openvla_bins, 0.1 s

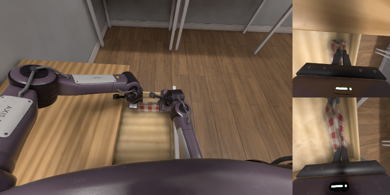R 78 33 796, -22 16 96, 11 -97 19, 4. L -69 24 801, -6 19 98, 8 -98 19, 9. Base. Head -6 57. Camera 1478, 0 -54 -84

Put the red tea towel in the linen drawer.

128 137 130 127 126 128 0 128 137 130 127 126 128 12 128 128 128 128 128
